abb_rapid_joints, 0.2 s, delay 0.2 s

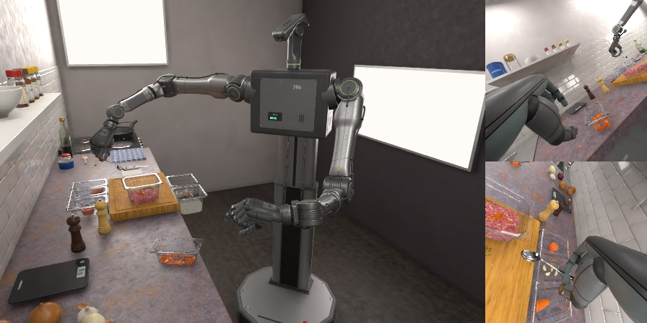R joints -22 90 78 110 -35 -50, 432 -841 212, 1 -26 -96, 96 26 -7, 0, tips 21 45 128, 22 64 130, 8 53 77, -12 50 68, -26 49 62. L joints 32 4 72 82 -68 -69, 706 -1 177, 17 -69 -71, -24 67 -71, 30, tips 18 -23 148, 18 -89 149, 8 -52 88, -12 -48 78, -25 -47 70. Torso joints 942. Camera 1582 399 722, -87 -37 -32, -39 92 0
T_ROB_R: MoveAbsJ [-22.1,89.8,78.1,110.1,-35.2,-49.5], vmax, fine, tool0;
T_ROB_R: g_MoveTo 0.0;
T_ROB_R: Set_thumb [21.0,45.3,127.8];
T_ROB_R: Set_index [22.4,63.5,129.9];
T_ROB_R: Set_middle [7.8,52.7,76.8];
T_ROB_R: Set_ring [-11.7,49.8,68.0];
T_ROB_R: Set_little [-25.9,48.9,61.7];
T_ROB_L: MoveAbsJ [32.5,4.5,72.4,82.3,-68.0,-69.2], vmax, fine, tool0;
T_ROB_L: g_MoveTo 29.6;
T_ROB_L: Set_thumb [17.9,-22.8,147.8];
T_ROB_L: Set_index [18.2,-88.8,148.6];
T_ROB_L: Set_middle [7.5,-51.7,88.0];
T_ROB_L: Set_ring [-11.5,-48.0,78.5];
T_ROB_L: Set_little [-25.5,-46.5,70.4];
Set_torso [941.9];

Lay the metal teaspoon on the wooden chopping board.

T_ROB_R: MoveAbsJ [-24.5,81.3,66.1,133.8,-48.0,-74.0], vmax, fine, tool0;
T_ROB_R: g_MoveTo 0.6;
T_ROB_R: Set_thumb [20.2,47.6,126.8];
T_ROB_R: Set_index [23.2,59.6,127.1];
T_ROB_R: Set_middle [7.8,52.8,76.8];
T_ROB_R: Set_ring [-11.7,50.0,67.7];
T_ROB_R: Set_little [-25.4,48.5,62.6];
T_ROB_L: MoveAbsJ [32.5,4.9,72.7,82.6,-68.2,-68.8], vmax, fine, tool0;
T_ROB_L: g_MoveTo 29.2;
T_ROB_L: Set_thumb [18.1,-22.2,147.8];
T_ROB_L: Set_middle [7.5,-51.8,88.1];
T_ROB_L: Set_ring [-11.6,-47.9,78.0];
T_ROB_L: Set_little [-25.2,-46.4,69.8];
